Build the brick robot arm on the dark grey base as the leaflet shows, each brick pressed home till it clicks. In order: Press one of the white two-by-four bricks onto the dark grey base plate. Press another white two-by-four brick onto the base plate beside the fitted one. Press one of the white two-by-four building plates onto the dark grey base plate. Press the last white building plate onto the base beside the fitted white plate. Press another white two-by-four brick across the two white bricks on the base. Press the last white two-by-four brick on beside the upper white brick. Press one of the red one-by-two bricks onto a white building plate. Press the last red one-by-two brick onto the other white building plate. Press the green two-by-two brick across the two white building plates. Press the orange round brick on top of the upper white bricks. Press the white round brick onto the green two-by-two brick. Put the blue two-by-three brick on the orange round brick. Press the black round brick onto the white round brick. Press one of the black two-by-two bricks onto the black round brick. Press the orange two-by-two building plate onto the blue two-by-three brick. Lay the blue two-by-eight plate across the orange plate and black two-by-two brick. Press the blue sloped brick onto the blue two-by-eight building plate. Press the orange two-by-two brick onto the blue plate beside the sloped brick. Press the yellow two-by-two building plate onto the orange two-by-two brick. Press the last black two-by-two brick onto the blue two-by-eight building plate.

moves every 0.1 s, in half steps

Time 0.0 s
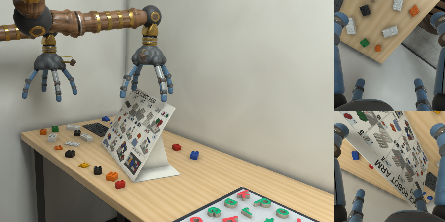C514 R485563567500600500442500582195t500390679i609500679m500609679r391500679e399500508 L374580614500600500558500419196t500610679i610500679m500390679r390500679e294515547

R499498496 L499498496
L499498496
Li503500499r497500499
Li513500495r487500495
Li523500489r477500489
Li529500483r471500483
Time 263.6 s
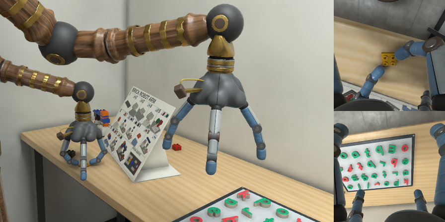C514 R532568433500600500517500599195t500390679i609500679m500609679r391500679e433514464 L428633545500600500403500477033t500526663i645500659m500473664r355500659e331527528

Lt500488500m500513499
Lt500499499i500500499m500502498r500500499
Lt500500497i499500501m500502496r501500501
Li499500501r501500501
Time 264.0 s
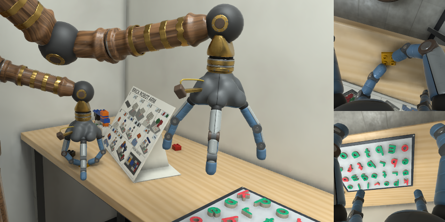C514 R532568433500600500517500599195t500390679i609500679m500609679r391500679e433514464 L427633545500600500403500477025t500522664i642500661m500477664r358500661e331527528

hold
hold
hold
L497476511t500498499i499500501r501500501
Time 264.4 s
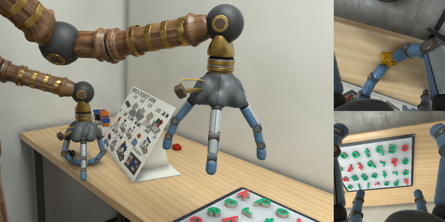C514 R532568433500600500517500599195t500390679i609500679m500609679r391500679e434514464 L428633545500600500403500477025t500522663i643500661m500477663r357500661e331527528

L499454526i497500502r502500502
L498440552m500503499r503500502
L497432578i498500502r503500502
L498432592i495500504r502500502
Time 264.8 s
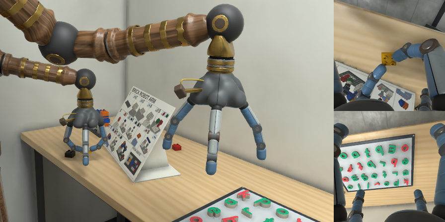C514 R532568433500600500517500599195t500390679i609500679m500609679r391500679e433514464 L427621556501600500403501477025t500522663i640500663m500477663r361500663e329524532

L500436598t500498498m500503498r505500504e509494546
L498440603i497500502e513494550
L497444606r502500501
L498448608t500498499i499500501
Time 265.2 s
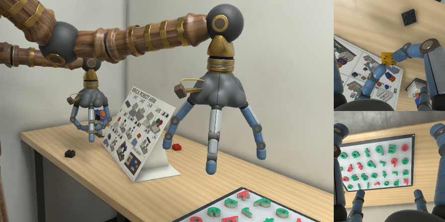C514 R532568433500600500517500599195t500390679i609500679m500609679r391500679e434514464 L428607579500600500403500477025t500522663i635500666m500477663r365500667e331523541

L498452608i497500502r501500500
L498454608i498500501r503500502
L498458610i500500499
L499464612503502501500i499500500
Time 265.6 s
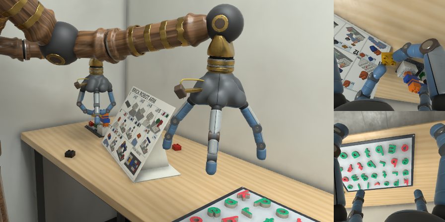C514 R532568433500600500517500599195t500390679i609500679m500609679r391500679e434514464 L428597604500600499403500477025t500522663i633500667m500477663r367500668e336522553

L499468612503506501500
L497476613502516499500e523464579
L497488613502528499500
L497508609504540500500e536476565
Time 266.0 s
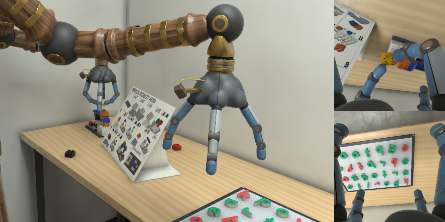C514 R532568433500600500517500599195t500390679i609500679m500609679r391500679e434514464 L428593629500600499401500490025t500522663i632500668m500477663r368500668e342515571

L496528595504546500500e542496543
L496542560503538498500e531502526
L496544525503524498500e519504512
L496526505
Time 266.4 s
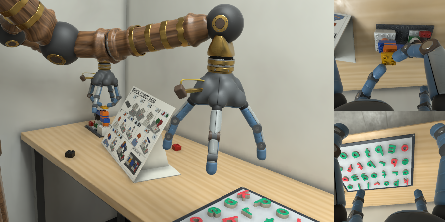C514 R532568433500600500517500599195t500390679i609500679m500609679r391500679e434514464 L428601644500600499402501517025t500522663i632500668m500477663r368500668e349514577

hold
L496500498503500501500
hold
hold
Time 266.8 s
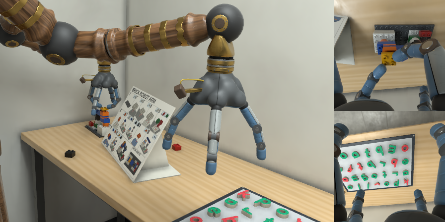C514 R532568433500600500517500599195t500390679i609500679m500609679r391500679e434514464 L428602644500600500402500518025t500522663i632500668m500477663r368500668e349514577

L497504499
L498506501
L500506500
L499504498
